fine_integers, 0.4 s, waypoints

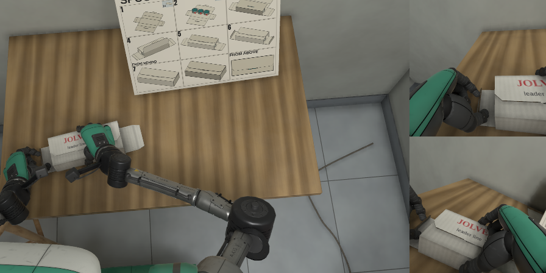R 505 49 35, 15 43 -89, 94 21 26, 58, tips 16 -4 125, 15 94 127, 6 45 63, -10 43 56, -22 42 51. L 472 164 18, 35 -32 -88, -80 -59 -11, 14, tips 16 -28 124, 14 -72 126, 7 -43 72, -10 -40 64, -21 -39 57. Base. Camera 63 -249 1241, 35 -2 -94, -7 -100 0
50541,4879,3485,-17626,-23311,-6631,5792,1634,-371,12506,1478,9389,12692,640,4452,6274,-1039,4307,5610,-2209,4202,5130,47228,16379,1790,26005,-13600,7129,1411,1648,-2797,12359,1406,-7160,12575,661,-4255,7181,-958,-4029,6413,-2129,-3949,5695,0,0,0

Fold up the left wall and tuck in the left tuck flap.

50494,4874,2899,-17673,-23349,-6718,4266,1232,1496,12627,1547,8291,12876,640,4454,6265,-1073,4263,5560,-2143,4114,5201,47561,16104,2323,24689,-12287,5080,2381,1479,-2082,12489,1546,-7321,12561,663,-4369,7432,-959,-4005,6550,-2137,-3950,5973,-5,-7,-1
